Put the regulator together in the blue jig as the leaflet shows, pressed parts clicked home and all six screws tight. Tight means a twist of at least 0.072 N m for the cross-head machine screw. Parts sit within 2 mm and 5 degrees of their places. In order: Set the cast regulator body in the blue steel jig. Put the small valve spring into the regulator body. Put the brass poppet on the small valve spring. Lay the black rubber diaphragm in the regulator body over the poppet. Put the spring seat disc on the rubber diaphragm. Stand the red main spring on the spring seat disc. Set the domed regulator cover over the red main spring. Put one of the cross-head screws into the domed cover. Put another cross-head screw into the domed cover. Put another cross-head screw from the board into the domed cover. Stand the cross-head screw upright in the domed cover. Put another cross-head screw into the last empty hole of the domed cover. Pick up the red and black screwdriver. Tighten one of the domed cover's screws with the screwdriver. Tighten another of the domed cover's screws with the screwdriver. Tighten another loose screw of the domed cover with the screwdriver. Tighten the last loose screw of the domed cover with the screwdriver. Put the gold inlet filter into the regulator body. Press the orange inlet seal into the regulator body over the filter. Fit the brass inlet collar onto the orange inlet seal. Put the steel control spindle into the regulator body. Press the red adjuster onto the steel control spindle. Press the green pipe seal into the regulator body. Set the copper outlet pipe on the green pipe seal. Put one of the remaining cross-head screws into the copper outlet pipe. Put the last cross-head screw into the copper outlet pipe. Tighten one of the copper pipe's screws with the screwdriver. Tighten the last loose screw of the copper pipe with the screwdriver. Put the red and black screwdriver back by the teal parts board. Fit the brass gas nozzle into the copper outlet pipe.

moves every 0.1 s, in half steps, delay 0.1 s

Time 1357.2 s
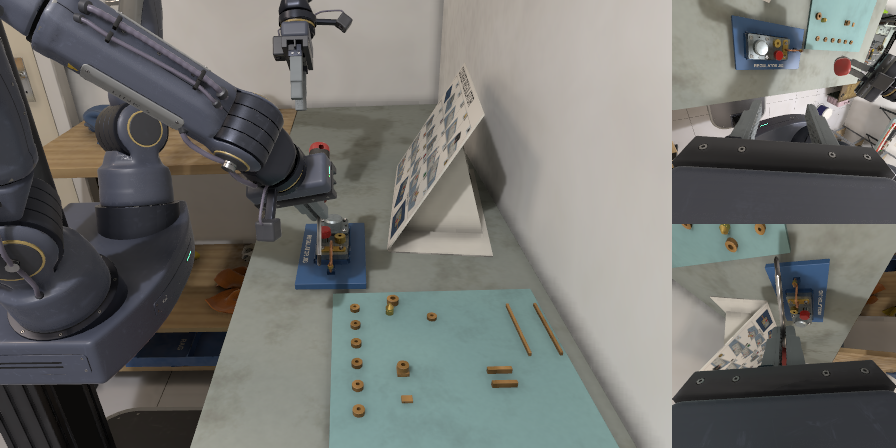C528 R491594417530576558404523518005e413501370 L479568480499586449498449414056e404506529

R597518444476500498500e575522542 L515510617534500500500
R595518446477500497500 L515510615533500499500
R597516444477500497500 L515508617534500497500
R598518443477500500500 L515508617535500499500
R598516443477500500500 L515506615534500500500
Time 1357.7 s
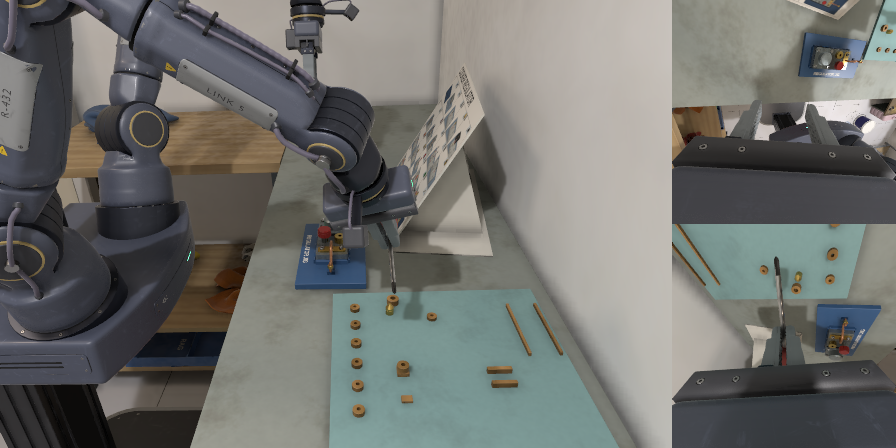C528 R516599403529586541404526513005e432507379 L483570509500597475498475403056e405507531

R598518443476500498500 L515508609531500500500
R597516444477500497500 L509506586525500500500
R597514444477500497500 L505502557518500499500
R597516441476500498500 L501500527510500499500
R598518443476498498500
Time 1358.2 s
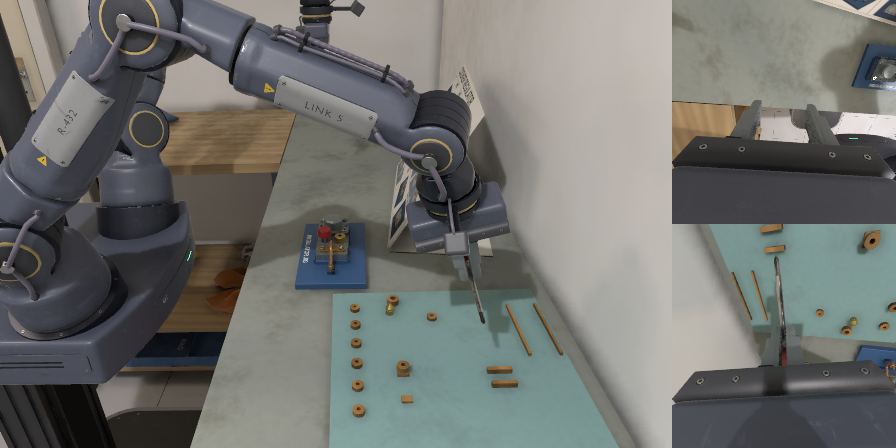C528 R542604388529593523404528507005e452522386 L487572533500600498498498400056e408509533

R592528446476500498500
R584540451479500498500 L499498499
R557566466487500498500
R527586482
R509576494
